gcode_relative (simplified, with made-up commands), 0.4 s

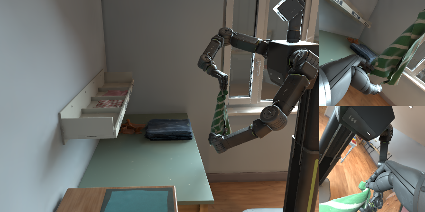R 392 -48 456, -20 22 -96, -62 72 29, 0, tips 14 34 105, 14 45 106, 2 41 105, -11 39 102, -23 39 91. L 426 33 193, -63 -72 -29, -76 65 0, 43, tips 13 -12 105, 18 -68 106, 3 -68 105, -10 -68 102, -23 -70 92. Base. Camera 767 1520 867, 0 -95 -31, -100 1 -2

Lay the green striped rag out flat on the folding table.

T1 G91 G1 X0.1 Y-0.4 Z0.0
T2 G91 G1 X-7.8 Y-21.6 Z-14.3 A-2.3 B1.9 C-1.3 S43.6
